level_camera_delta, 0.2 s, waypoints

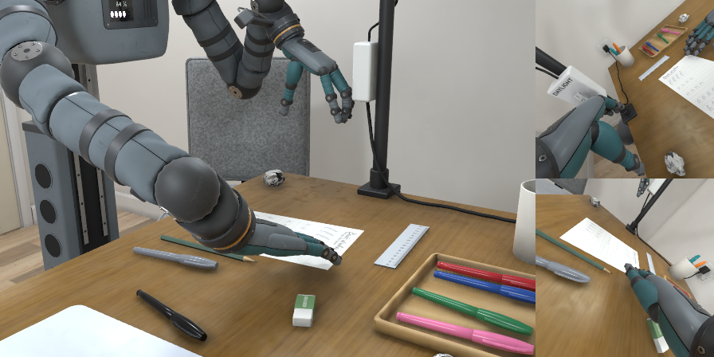R -7 357 629, 8 99 9, 66 -12 74, 28, tips 55 104 74, 27 141 100, 5 153 102, -17 144 97, -40 123 85. L 77 202 1028, 0 100 0, -83 0 56, 96, tips 15 12 123, 21 -106 124, 4 -106 125, -13 -107 122, -28 -104 102. Camera 1085, 0 30 95, 100 2 0

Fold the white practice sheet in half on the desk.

R500503499500500500499t501500500i500502497l500500500 L500500500
